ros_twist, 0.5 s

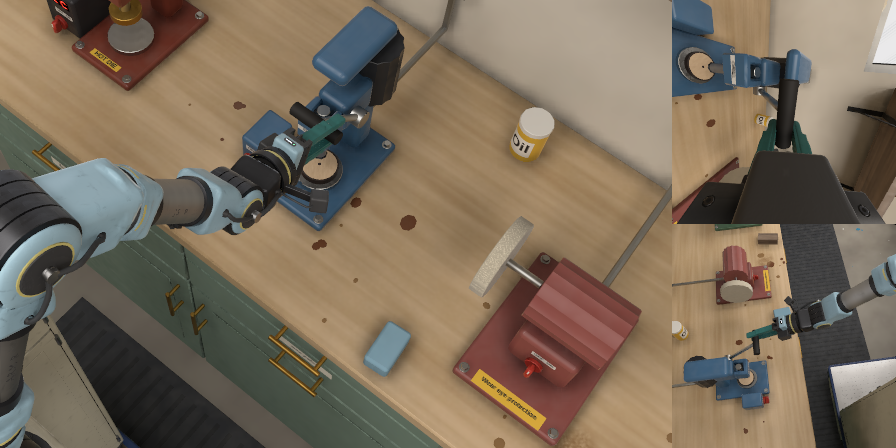R 807 -159 1188, 92 0 -39, 39 0 92, 20. Camera 192 -556 2298, 40 24 -89, 62 -79 6

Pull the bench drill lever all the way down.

twist: {linear: {x: 0.082, y: 0.000, z: 0.053}, angular: {x: -0.01, y: 0.59, z: 0.00}}
gripper: {position: 0.001}
